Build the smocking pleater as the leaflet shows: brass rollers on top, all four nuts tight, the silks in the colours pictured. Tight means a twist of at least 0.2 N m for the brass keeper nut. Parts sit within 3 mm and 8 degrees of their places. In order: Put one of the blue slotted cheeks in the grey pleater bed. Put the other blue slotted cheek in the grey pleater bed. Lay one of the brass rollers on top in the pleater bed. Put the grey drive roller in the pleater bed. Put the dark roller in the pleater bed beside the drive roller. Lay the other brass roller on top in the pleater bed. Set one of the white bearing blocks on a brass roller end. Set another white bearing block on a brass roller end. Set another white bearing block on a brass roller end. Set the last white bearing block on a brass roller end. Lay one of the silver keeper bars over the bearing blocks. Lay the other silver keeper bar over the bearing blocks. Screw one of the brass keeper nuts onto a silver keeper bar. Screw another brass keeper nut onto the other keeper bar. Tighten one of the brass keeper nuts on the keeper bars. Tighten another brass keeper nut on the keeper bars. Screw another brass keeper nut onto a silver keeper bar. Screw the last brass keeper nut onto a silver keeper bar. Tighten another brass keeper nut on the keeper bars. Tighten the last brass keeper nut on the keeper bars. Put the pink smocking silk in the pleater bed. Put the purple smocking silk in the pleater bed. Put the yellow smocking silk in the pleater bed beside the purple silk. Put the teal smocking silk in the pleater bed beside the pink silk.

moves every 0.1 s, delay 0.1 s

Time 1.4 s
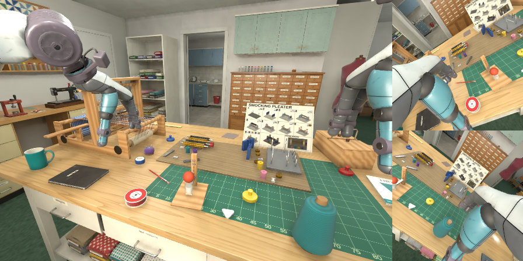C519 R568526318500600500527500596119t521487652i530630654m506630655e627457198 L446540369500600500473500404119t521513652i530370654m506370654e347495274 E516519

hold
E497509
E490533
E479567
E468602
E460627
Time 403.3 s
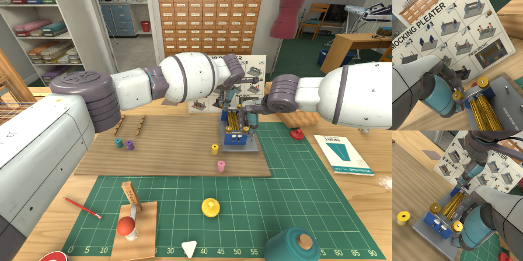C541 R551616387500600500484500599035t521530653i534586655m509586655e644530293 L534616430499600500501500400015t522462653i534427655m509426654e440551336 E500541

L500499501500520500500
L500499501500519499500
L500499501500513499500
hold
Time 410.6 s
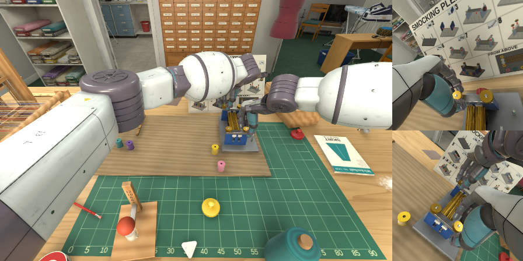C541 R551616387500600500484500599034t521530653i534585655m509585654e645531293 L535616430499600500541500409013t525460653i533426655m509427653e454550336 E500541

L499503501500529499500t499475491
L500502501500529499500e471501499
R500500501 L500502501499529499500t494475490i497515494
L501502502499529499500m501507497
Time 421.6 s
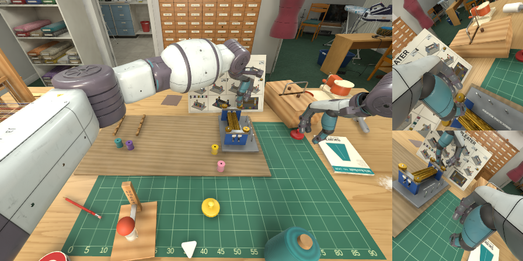C541 R602603366500600500484500599034t521530653i534585655m509585654e669535245 L552604423500600500447500415034t522469653i534415655m509415654e443548336 E500541

L498500468500480500500e490490500
L499502467499480501500e495494500
L499499467499481501500e498494500
L499499467499481501500e501494500
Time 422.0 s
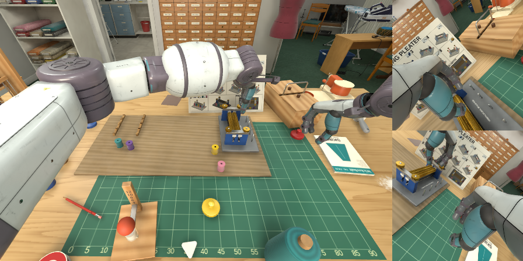C541 R604603365500600500484500599034t521530653i534585655m509585654e670536243 L552604411500600501469501405034t522469653i534415655m509415654e438544336 E500541

L499500467499481501500e504495500
L500500467499481501500e508497501
L501501468499481501500e511499501
L501503470499482501500e512500501
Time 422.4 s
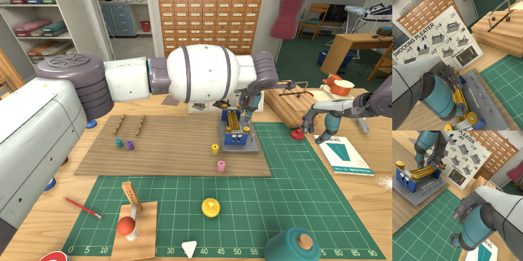C541 R604603365500600500484500599034t521530653i534585655m509585654e670535243 L551604396500600501498501400034t522469653i534415655m509415654e439542336 E500541

L501505474499485501500e512501500
L500511483499490501500
L500515492499495501500
L500514498
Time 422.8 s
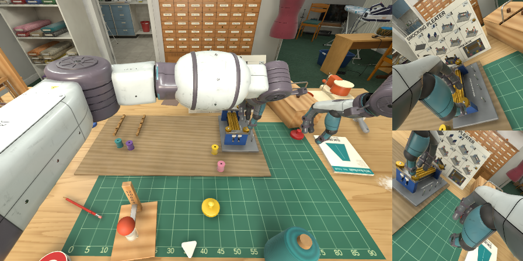C541 R604603366500600500484500599034t521530653i534585655m509585654e669536243 L551607388500600501517501401034t522469653i534415655m509415654e442544337 E500541

hold
hold
hold
hold
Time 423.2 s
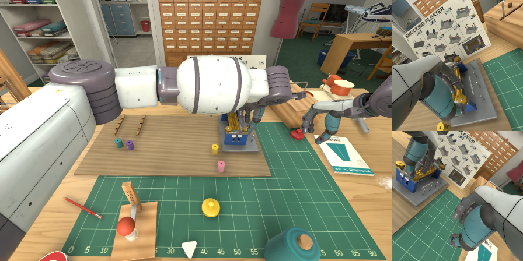C541 R604603366500600500484500599034t521530653i534585655m509585654e669536243 L551609387500600500518500402034t522469653i534415655m509415654e443546336 E500541

hold
R500500500 L499506500
L499511499501499500500
L499513499
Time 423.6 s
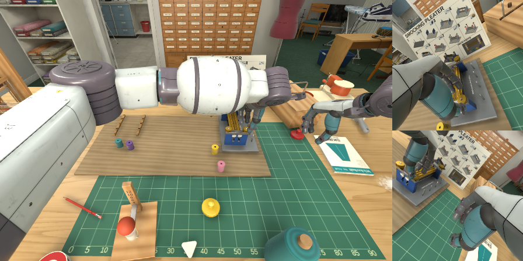C541 R604603366500600500484500599034t521530653i534585655m509585654e669536243 L551611387500600500518500402034t522469653i534415655m509415654e443546336 E500541

L500510499
L500508500
L500507499
L500504500
